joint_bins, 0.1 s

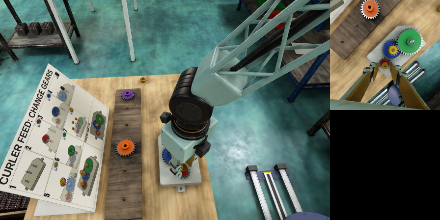R joints 22 42 105 0 33 30, 735 -285 75, 0 0 -100, -78 -62 0, 42. Torso joints 155. Base. Camera 808 -12 719, -3 -62 -78, -100 6 -1

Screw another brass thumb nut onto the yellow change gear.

128 127 128 128 129 128 61 128 128 128 128
